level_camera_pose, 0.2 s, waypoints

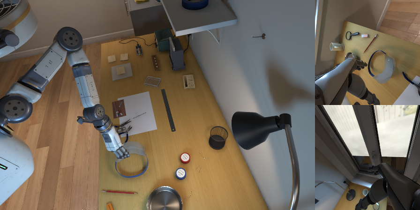R -332 192 -39, 73 63 27, 27 10 -96, 96, tips 15 -12 123, 21 106 124, 4 106 125, -13 107 122, -28 104 102. L -244 760 398, 38 84 40, 3 -44 90, 96, tips 15 12 123, 21 -106 124, 4 -106 125, -13 -107 122, -28 -104 102. Camera 934, -9 78 61, 99 12 0
R417548240573563527527510404096t500500500i500500500m500500500r500500500l500500500 L439690350538584540503456590096t500500500i500500500m500500500r500500500l500500500

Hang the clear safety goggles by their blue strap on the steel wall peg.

L437694351538584540503456590081t500489501i500512501m500512500r500512500l500509505
